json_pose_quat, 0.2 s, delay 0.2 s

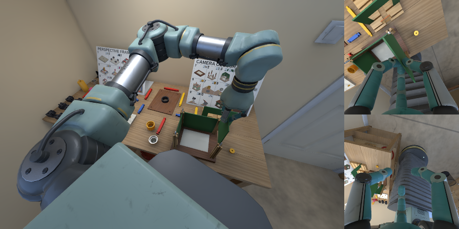R 336 -428 322, 0 29 -96, -100 0 0, 49, tips 0 -33 147, 28 16 147, -28 16 146. L 432 25 249, 5 -6 -100, 30 -95 8, 1, tips 0 10 147, 5 -5 145, -6 -5 146. Base. Head 35 50. Camera 88 42 600, 52 37 -77, 57 -82 0
{"right": {"position": [0.336, -0.428, 0.322], "rotation": [0.104, -0.699, 0.700, 0.104], "gripper": 0.049, "thumb": [0.000, -0.033, 0.147], "index": [0.028, 0.016, 0.147], "middle": [-0.028, 0.016, 0.146]}, "left": {"position": [0.432, 0.025, 0.249], "rotation": [0.035, 0.987, 0.155, 0.022], "gripper": 0.001, "thumb": [0.000, 0.010, 0.147], "index": [0.005, -0.005, 0.145], "middle": [-0.006, -0.005, 0.146]}, "base": [0.000, 0.000, 0.000], "head": [0.611, 0.874]}

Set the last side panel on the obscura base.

{"right": {"thumb": [0.000, -0.032, 0.147]}, "left": {"position": [0.431, 0.024, 0.176], "gripper": 0.000, "thumb": [0.000, -0.002, 0.140], "index": [-0.006, 0.003, 0.138], "middle": [0.006, 0.003, 0.138]}}
